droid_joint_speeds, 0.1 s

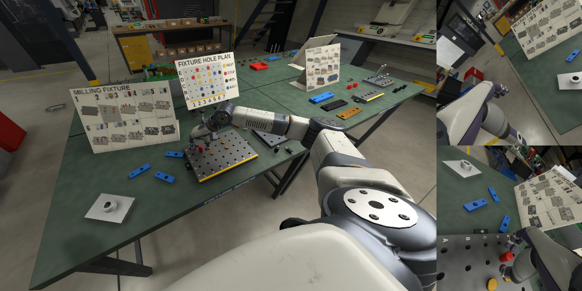R joints 62 52 -69 101 76 -54 -6, 568 -180 916, 2 0 -100, 64 77 1, 36, tips 15 21 124, 24 72 125, 6 72 126, -10 40 65, -21 39 59. L joints -9 75 46 119 80 -94 18, 412 464 1136, 0 0 -100, -100 0 0, 96, tips 15 12 123, 21 -106 124, 4 -106 125, -13 -107 122, -28 -104 102. Torso joints 706. Base. Head -28 47. Camera 121 -37 1417, 61 -32 -73, -47 -88 0

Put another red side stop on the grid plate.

[0.17, 0.16, 0.14, 0.10, 0.24, -0.22, -0.07, 0.62, 0.000, 0.000, 0.000, 0.000, 0.000, 0.000, 0.000, 0.000, 0.000, 0.000, 0.000, 0.000, 0.000, 0.000, 0.000, 0.00, 0.00, 0.01, 0.00, 0.00, -0.01, 0.00, 0.00, 0.000, 0.000, 0.000, 0.000, 0.000, 0.000, 0.000, 0.000, 0.000, 0.000, 0.000, 0.000, 0.000, 0.000, 0.000, 0.000, 0.000, 0.000, 0.00, 0.00, 0.00]
